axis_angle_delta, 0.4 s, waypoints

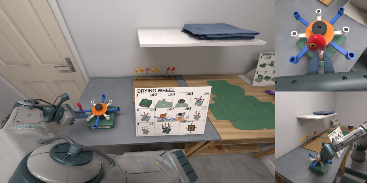R 319 423 151, 43 -44 -79, -71 -71 1, 11. Base. Camera 6 146 616, 72 -4 -69, -5 -100 0

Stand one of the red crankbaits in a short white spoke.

position: 0.0 0.0 -1.1; rotation: 0.74 0.38 0.56 0.1; gripper: 0.7
base: 0.0 0.0 0.0
